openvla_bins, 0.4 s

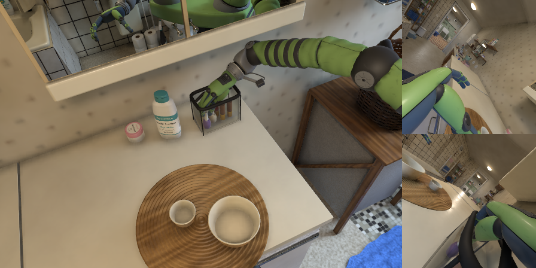R 21 -73 1049, -39 68 62, -70 22 -68, 8, tips 16 23 147, 15 57 144, 6 34 81. L 54 302 589, -49 -47 73, 86 -42 30, 118, tips 15 27 141, 23 -110 144, 6 -110 144. Camera 1699, -9 -64 -77

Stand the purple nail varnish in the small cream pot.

128 128 128 128 128 128 0 128 129 128 128 123 127 128 128 128 128 128 128 128 128 128 255 128 128 128 128 128 128 128 128 128
